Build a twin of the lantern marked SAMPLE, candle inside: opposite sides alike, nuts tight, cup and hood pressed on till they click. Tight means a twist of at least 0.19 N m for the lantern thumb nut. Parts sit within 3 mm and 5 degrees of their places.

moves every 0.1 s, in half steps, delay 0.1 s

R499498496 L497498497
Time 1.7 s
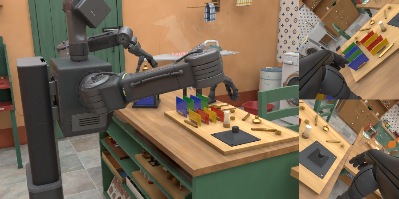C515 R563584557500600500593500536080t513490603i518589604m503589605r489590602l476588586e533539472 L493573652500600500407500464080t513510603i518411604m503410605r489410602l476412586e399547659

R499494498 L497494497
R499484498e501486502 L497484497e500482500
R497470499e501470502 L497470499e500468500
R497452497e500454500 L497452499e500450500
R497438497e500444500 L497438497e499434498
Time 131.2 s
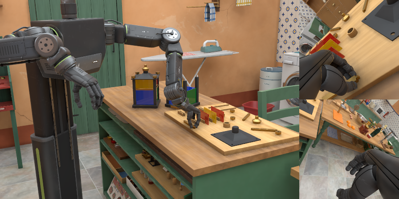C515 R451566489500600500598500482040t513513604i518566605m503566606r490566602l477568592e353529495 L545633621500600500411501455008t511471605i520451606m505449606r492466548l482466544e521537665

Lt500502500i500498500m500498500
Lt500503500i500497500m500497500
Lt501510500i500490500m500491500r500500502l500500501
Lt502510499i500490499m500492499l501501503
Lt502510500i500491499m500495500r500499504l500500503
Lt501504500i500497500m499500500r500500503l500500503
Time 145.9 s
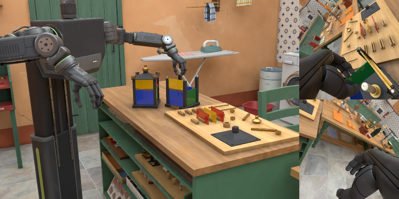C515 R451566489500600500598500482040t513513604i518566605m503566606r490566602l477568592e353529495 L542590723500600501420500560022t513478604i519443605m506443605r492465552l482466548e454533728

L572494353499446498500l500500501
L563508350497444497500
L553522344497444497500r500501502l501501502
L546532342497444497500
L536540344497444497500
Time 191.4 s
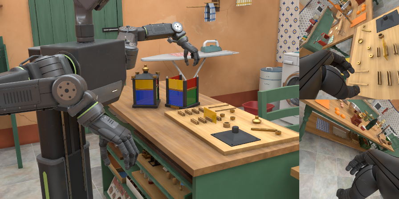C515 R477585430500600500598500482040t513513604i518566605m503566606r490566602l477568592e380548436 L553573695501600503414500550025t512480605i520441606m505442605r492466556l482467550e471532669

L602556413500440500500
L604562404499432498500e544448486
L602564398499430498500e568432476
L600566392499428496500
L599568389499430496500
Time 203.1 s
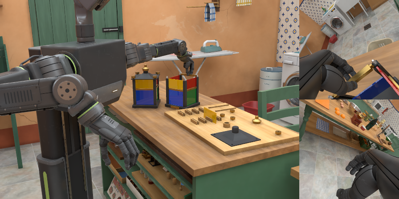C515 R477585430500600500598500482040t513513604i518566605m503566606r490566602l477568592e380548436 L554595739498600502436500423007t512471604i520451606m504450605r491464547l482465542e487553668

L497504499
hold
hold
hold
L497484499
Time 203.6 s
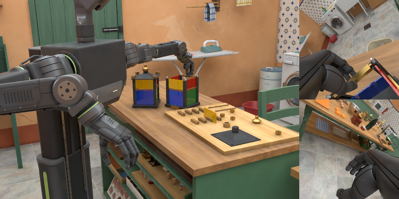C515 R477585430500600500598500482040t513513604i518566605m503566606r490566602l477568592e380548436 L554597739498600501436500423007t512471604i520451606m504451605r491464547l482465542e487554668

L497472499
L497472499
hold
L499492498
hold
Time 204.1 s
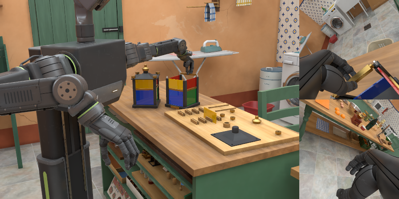C515 R477585430500600500598500482040t513513604i518566605m503566606r490566602l477568592e380548436 L554593739498600501436500423007t512471604i520451606m504450605r491464547l482465542e487553668

hold
L498500501t502486496i499508497
L498504501503498501500
L498508501
L498510501
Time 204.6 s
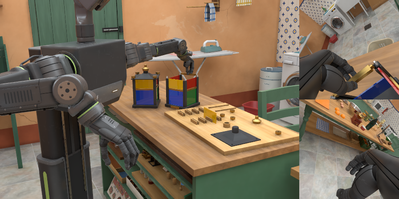C515 R477585430500600500598500482040t513513604i518566605m503566606r490566602l477568592e380548436 L554594739498600502436500423007t512471605i521452606m504450605r491464547l482465542e487553668

L498512501
L498512501
hold
L497504499
hold
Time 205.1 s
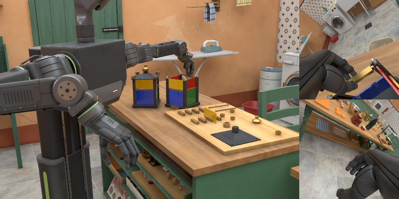C515 R477585430500600500598500482040t513513604i518566605m503566606r490566602l477568592e380548436 L554596739497600502437500423007t512471605i521452606m504451605r491464547l482465542e488553668

Lt503485495
hold
hold
L499484498
L499472498
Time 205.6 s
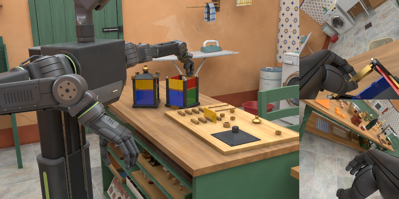C515 R477585430500600500598500482040t513513604i518566605m503566606r490566602l477568592e380548436 L554596739497600502437500422007t512471605i521452606m504451605r491464547l482465542e487554668

L499474498
hold
L497492499
hold
hold
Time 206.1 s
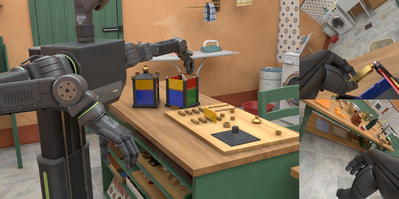C515 R477585430500600500598500482040t513513604i518566605m503566606r490566602l477568592e380548436 L554593739497600502437500423007t512471605i521452606m504451605r491464547l482465542e487552668

hold
L497500499497500497500
L497504499496500495500
L497508499
L497510497497500497500
L497512497
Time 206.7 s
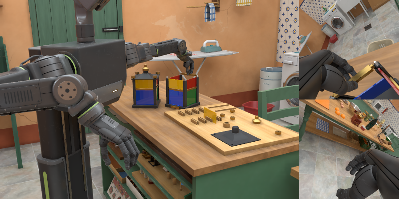C515 R477585430500600500598500482040t513513604i518566605m503566606r490566602l477568592e380548436 L554594739500600501437500423007t512471605i521452606m504451605r491464547l482465542e487553668

L499512496
L499508498
hold
hold
hold
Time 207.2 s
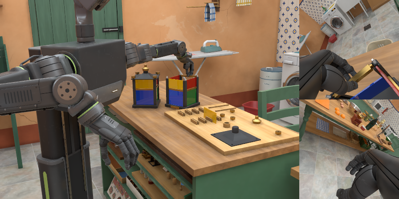C515 R477585430500600500598500482040t513513604i518566605m503566606r490566602l477568592e380548436 L554596739500600500437500423007t512471605i521452606m504451605r491464547l482465542e487554668

L497514499
L498530501
L500548500
L499558498
L499556498
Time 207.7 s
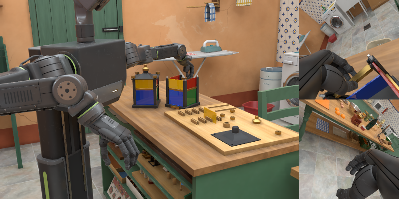C515 R477585430500600500598500482040t513513604i518566605m503566606r490566602l477568592e380548436 L554603739500600500437500423007t512471605i521452606m504451605r491464547l482465542e488556667

L499546498
L499534498
L498524501
L498514501
hold
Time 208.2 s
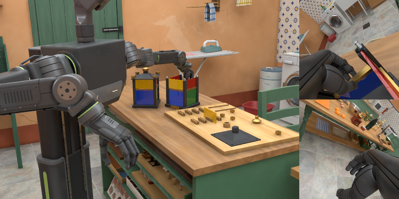C515 R477585430500600500598500482040t513513604i518566605m503566606r490566602l477568592e380548436 L554611739500600500437500423007t512471605i521452606m504451605r491464547l482465542e490559666

hold
L497500499
hold
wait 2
Lt501492498i499504499m500503499
L498498501t500501500i500501500m500501500
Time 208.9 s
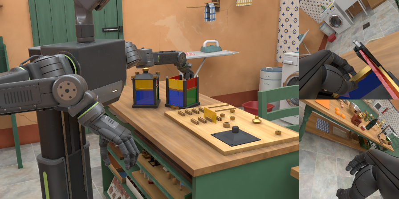C515 R477585430500600500598500482040t513513604i518566605m503566606r490566602l477568592e380548436 L554611739500600500437500423007t512471605i521452606m504451605r491464547l482465542e490559666

L498496501i500499500m500499500
L500490500t500501500i500498500m500498500
L499466498t500501500i500497500m500497500
L502434493t500502500i500497500m500497500
L508400472t500508499i499491499m500492500r500502502l500501503
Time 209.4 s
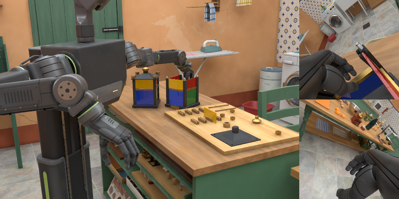C515 R477585430500600500598500482040t513513604i518566605m503566606r490566602l477568592e380548436 L554608739500600500437500423012t512474605i521449606m505448605r491464547l482465542e490559666

L518380444t500501499i499498499m500498500r500501503
L531386412500506500500t500504499i499496499m501495500r500502505l501502505
L541404386500514500500t500501500m501499500r500500504l500501502
L548434369500520500500l500500501e468496504
L549462358500524500500r500500502l500500501e473502502
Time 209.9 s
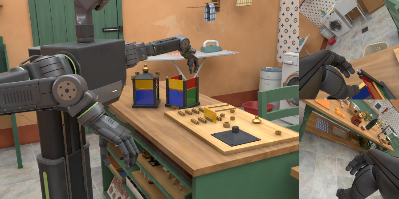C515 R477585430500600500598500482040t513513604i518566605m503566606r490566602l477568592e380548436 L560588725500600500434500425023t512479604i520443605m505442605r491466552l482467547e481552669

L544490349500526500500e475506502
L537510341498528501500r500500502e477506501
L528526338498528501500l501500501e479510500
L523536337496528501500r500500501l501500501e489514499
L518546341496530501500l500500501
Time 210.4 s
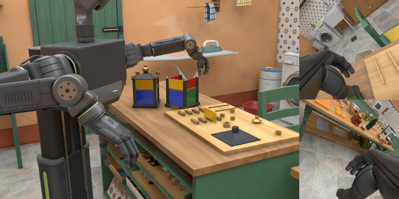C515 R477585430500600500598500482040t513513604i518566605m503566606r490566602l477568592e380548436 L568587695500600502422501438024t512479605i520443605m506443605r491466555l482467548e476553669

L513556345496530501500r500501501l500500501
L506566349498528501500l500500501
L499572353497528499500e506508498
L495580359497528499500e506514498
L489584369496526499500
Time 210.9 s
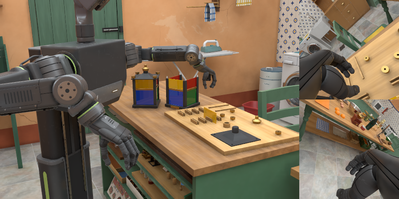C515 R477585430500600500598500482040t513513604i518566605m503566606r490566602l477568592e380548436 L571599665500600502411501454024t512479605i520443605m506443605r491467556l482467550e476554669

L487582389496520501500
L488572411498514501500
L492550444498508501500
L495526470
L496510489
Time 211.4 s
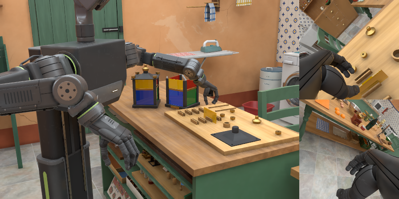C515 R477585430500600500598500482040t513513604i518566605m503566606r490566602l477568592e380548436 L569614645500600501407500464024t512479605i520443605m506443605r491467556l482467550e480556669

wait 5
L499500503
hold
L499500503
hold
hold
L498522501
L499544503t501496500i500502500m500502500
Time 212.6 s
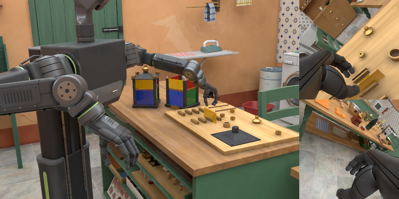C515 R477585430500600500598500482040t513513604i518566605m503566606r490566602l477568592e380548436 L569614645500600500406500465024t512479605i520443605m506443605r491467556l482467550e480556669

L498560501i500504500m500504500e512508498
L500558500t500496500e513514496
L499542498t500496499i500501500m500501500r500500499e510512497
Lt500499500i500501500m500501500r501500500
Lt500497499
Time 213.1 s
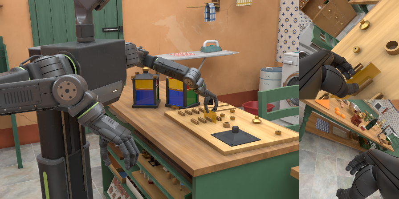C515 R477585430500600500598500482040t513513604i518566605m503566606r490566602l477568592e380548436 L569625645500600500406500465015t513474604i520446605m506446605r491467555l482467550e482558668

Lt501493498i500503499m500503499r500499498l501500499
Lt500496500i500504500m500504500r499500500l501500500
Lm500504501
Lt499500501i500503501m500504501r500500501l500500501
Lt500498500i500504500m500505500
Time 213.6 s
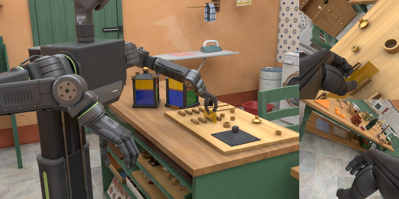C515 R477585430500600500598500482040t513513604i518566605m503566606r490566602l477568592e380548436 L569625645500600500406500465007t513470604i520450605m506450605r491466555l482467550e482558668

Lt500497500i500505500m500506499
Lt500496500i500505500m500506500
Lt500501500i500505500m499500500
Lt500497499i500501499m499501499
Lt501492497i499502498m499503497r500500498l500500499
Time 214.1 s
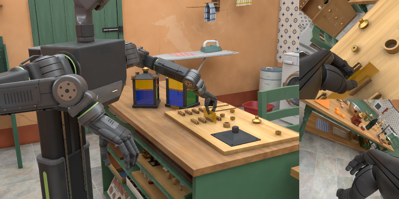C515 R477585430500600500598500482040t513513604i518566605m503566606r490566602l477568592e380548436 L569625645500600500406500465002t513470605i520455606m505455606r492466556l482467550e482558668

Lt501487495i498504498m500506497l500500498
Lr500500497l501500498
Lt501489496i499505498l501500498
Lr500500498l501500498
Lr500500498l500500498
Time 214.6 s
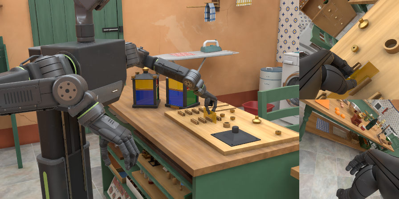C515 R477585430500600500598500482040t513513604i518566605m503566606r490566602l477568592e380548436 L569625645500600500406500465000t513467604i520455605m506455605r492466552l483467547e482558668

Lr500500498l500500498
hold
Lr500500498l500500498
hold
L498492501
L500482500r500499498l500499499
L500466500
L500448500
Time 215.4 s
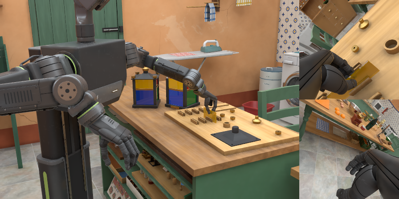C515 R477585430500600500598500482040t513513604i518566605m503566606r490566602l477568592e380548436 L569624645500600500406500465000t513467604i520455605m506455605r492466549l482467544e482558668

L497446499
hold
Lr499499499l500499499
L498494501
hold
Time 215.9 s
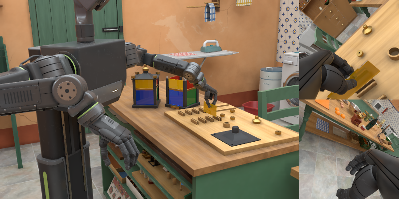C515 R477585430500600500598500482040t513513604i518566605m503566606r490566602l477568592e380548436 L569617645500600500406500465000t513467604i520455605m506455605r492465547l482466543e480556669

hold
L502480525
L506460551500496500500
L507438586500492500500e472498503
L508424611502486499500
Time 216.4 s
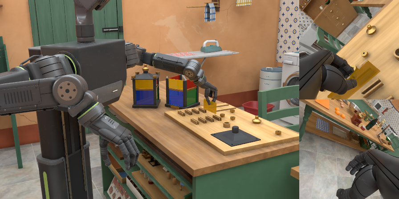C515 R477585430500600500598500482040t513513604i518566605m503566606r490566602l477568592e380548436 L570612652500600500407500463000t513467604i520455605m506455605r491465547l482465543e478555669

L506418628502482499500
L502416636502478499500
L498420639503476501500e494490502
L494426638503476501500e498494501
L486430641503478501500
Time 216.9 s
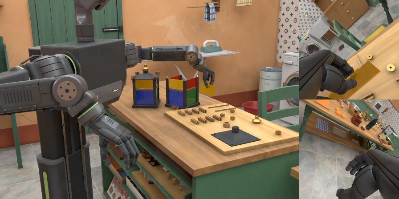C515 R477585430500600500598500482040t513513604i518566605m503566606r490566602l477568592e380548436 L571597676499600501412500452000t513467604i520455605m506455605r491465547l482465543e475554669

L479432643503478501500
L473434645503476501500
L469436644504476501500
L463440640504476501500
L461444639504476501500
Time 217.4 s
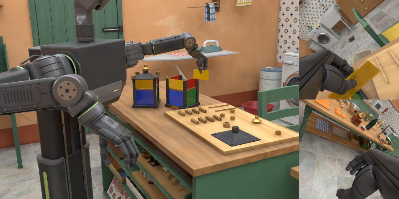C515 R477585430500600500598500482040t513513604i518566605m503566606r490566602l477568592e380548436 L567584705498600501421499439000t513467604i520455605m506455605r491465547l482465543e477551669

L453454641504476501500
L451466642504478501500
L451486627503482501500
L456506606503486501500
L470528569
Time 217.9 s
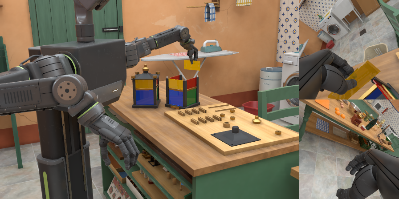C515 R477585430500600500598500482040t513513604i518566605m503566606r490566602l477568592e380548436 L558577732497600501431499428000t513467604i520455605m506455605r491465547l482465543e485547669

L483538537
L492532513
hold
hold
Lt502490497m499507497r500499500
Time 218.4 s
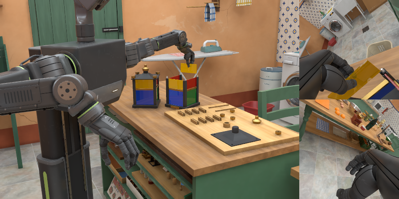C515 R477585430500600500598500482040t513513604i518566605m503566606r490566602l477568592e380548436 L555582739497600502432500426000t513467604i520455605m506455605r491465547l482465543e489547668

hold
hold
hold
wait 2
L497496497
hold
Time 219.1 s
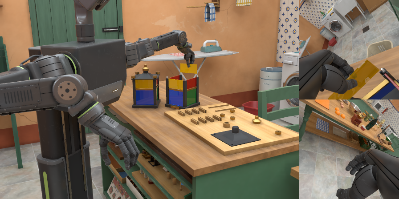C515 R477585430500600500598500482040t513513604i518566605m503566606r490566602l477568592e380548436 L555582739497600502433500426000t513467604i520455605m505456605r491464547l482465543e489548668

hold
hold
hold
L498498501502504499500
L498498501503508501500
L499504503503510501500
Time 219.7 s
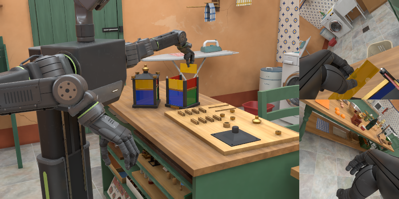C515 R477585430500600500598500482040t513513604i518566605m503566606r490566602l477568592e380548436 L555582739497600503432500427000t513467604i520455605m505456605r491464547l482465543e489548668

L498510501
L498516501500506500500
L498516501
L497512499500502500500t500489496i499504499m500505497
hold
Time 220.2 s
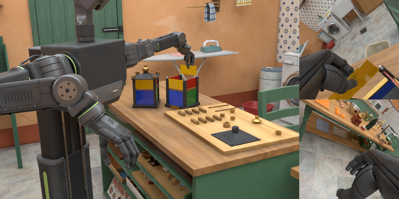C515 R477585430500600500598500482040t513513604i518566605m503566606r490566602l477568592e380548436 L555585739497600503428500430000t513467604i520454605m505456605r491464547l482465543e489549668

hold
L497498499
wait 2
L498498501497498499500
L498500501496498495500
L497504499
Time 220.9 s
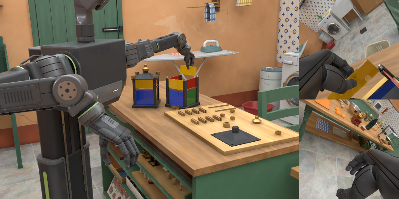C515 R477585430500600500598500482040t513513604i518566605m503566606r490566602l477568592e380548436 L554586739496600503429500430000t513467604i520454605m506455605r491464547l482465543e489549668

L497508499
L499512498
L499512498
hold
L499504498
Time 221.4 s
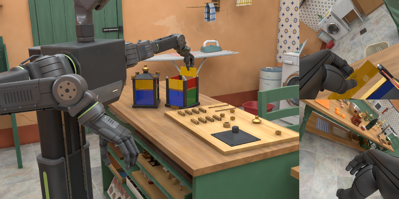C515 R477585430500600500598500482040t513513604i518566605m503566606r490566602l477568592e380548436 L555588739498600502429500430000t513467604i520454605m506455605r491464547l482465543e489550668

hold
hold
hold
L497516497
L495534497
L495550497
